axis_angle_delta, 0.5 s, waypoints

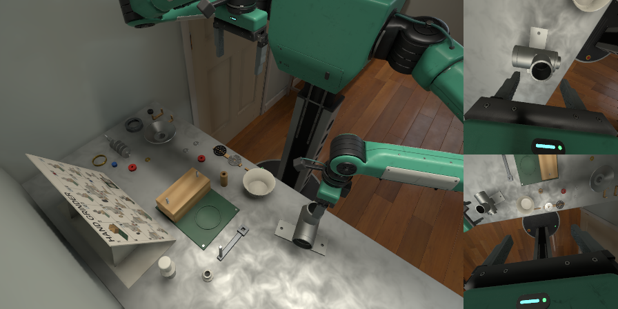R 418 -69 511, 0 0 -100, 0 -100 0, 110. L 444 258 213, 1 0 -100, -97 -24 -1, 76. Base. Camera 890 288 864, -50 -39 -77, -63 77 2

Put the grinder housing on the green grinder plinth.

right position: 0.1 0.0 -0.1; rotation: -0.24 0.97 0.00 0.1
left position: 0.0 0.0 -0.4; rotation: -0.27 -0.11 0.96 0.5
base: 0.1 0.0 0.1
